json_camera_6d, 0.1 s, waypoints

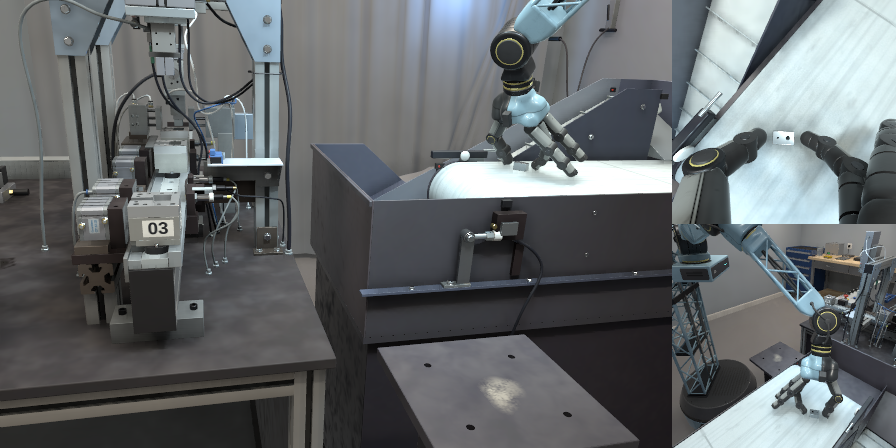R 429 -151 1244, 25 76 60, 75 24 -62, 44, tips 0 -35 176, 30 122 160, 0 33 178, -30 123 158. Camera 484, 4 -95 -32
{"arm": {"position": [0.429, -0.151, 1.244], "rotation": [0.613, -0.602, 0.511, 0.749, 0.238, -0.618], "gripper": 0.044, "thumb": [0.000, -0.035, 0.176], "index": [0.030, 0.122, 0.160], "middle": [0.000, 0.033, 0.178], "ring": [-0.030, 0.123, 0.158]}}

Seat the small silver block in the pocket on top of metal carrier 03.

{"arm": {"position": [0.428, -0.148, 1.244], "rotation": [0.613, -0.603, 0.510, 0.749, 0.239, -0.617], "gripper": 0.046, "thumb": [0.000, -0.036, 0.176], "index": [0.030, 0.125, 0.157], "middle": [0.000, 0.034, 0.178], "ring": [-0.030, 0.125, 0.157]}}
